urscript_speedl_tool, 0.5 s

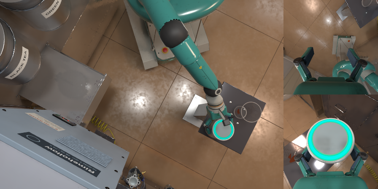R 335 1168 -62, 29 65 -71, -93 0 -37, 96. L 622 967 245, 0 100 0, -96 0 -29, 96. Camera 1228, -1 100 8, 100 1 0

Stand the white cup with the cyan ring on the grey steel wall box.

speedl(in_tool([0.011, 0.000, 0.013, 0.00, 0.00, 0.00]), a=5) # right
rq_move(1) # right
speedl(in_tool([0.000, 0.000, 0.000, 0.00, 0.00, 0.00]), a=5) # left
rq_move(0) # left
